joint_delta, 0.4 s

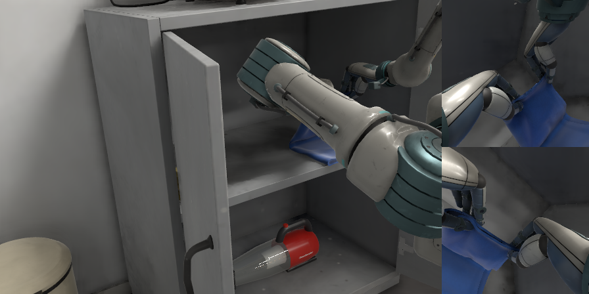R joints 156 5 -17 120 -30 44 3, 615 -331 146, 57 -6 -82, 81 -11 57, 1, tips 15 38 123, 22 54 121, 4 53 123, -13 48 119, -28 50 106. L joints 111 1 56 88 -24 57 -60, 620 -229 144, 66 -47 -58, -47 34 -81, 1, tips 16 -41 123, 21 -59 122, 5 -54 125, -12 -49 120, -28 -51 106. Torso joints 376. Camera -177 673 492, 76 -54 -36, -60 -80 -7

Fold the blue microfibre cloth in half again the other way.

R456512519386517448523499t502519492i499492497m500495498r500500500l500500500 L482477515360529369543499t501482492i499506499m500510496r500500500l500500500
